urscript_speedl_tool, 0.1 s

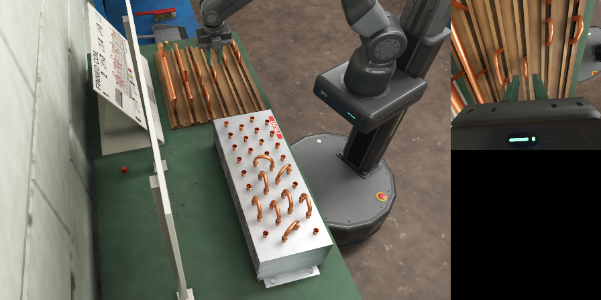R -31 842 1065, 1 100 -1, 97 0 26, 26. Base. Camera 926, 1 78 62, 100 -1 0

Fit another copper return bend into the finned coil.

speedl(in_tool([0.002, 0.003, 0.049, 0.00, 0.00, 0.00]), a=5)
rq_move(196)
set_base([0.000, 0.000, 0.00])
